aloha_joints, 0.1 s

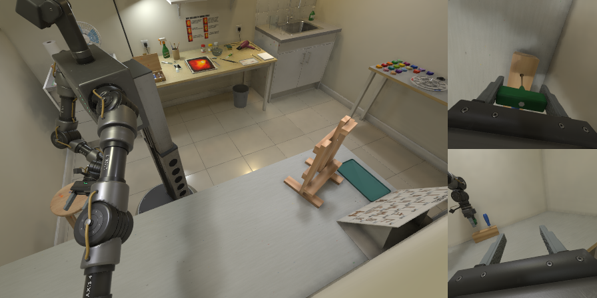R joints 36 -3 -121 89 70 -26 -154, 380 193 196, 70 71 0, 71 -70 0, 70. L joints 65 59 -83 14 -74 11 25, 396 767 142, 1 0 -100, 36 93 1, 75. Torso joints 886. Base. Camera 193 931 975, -46 -51 -73, -73 68 -2
[1.142, 1.032, -1.450, 0.249, -1.285, 0.190, 0.440, 0.68, 0.623, -0.049, -2.111, 1.552, 1.224, -0.455, -2.682, 0.63, 0.886, 0.000, 0.000, 0.000]

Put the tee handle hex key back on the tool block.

[1.139, 1.005, -1.726, 0.281, -1.169, 0.425, 0.586, 0.59, 0.623, -0.048, -2.111, 1.552, 1.224, -0.454, -2.682, 0.63, 0.886, 0.000, 0.000, 0.000]
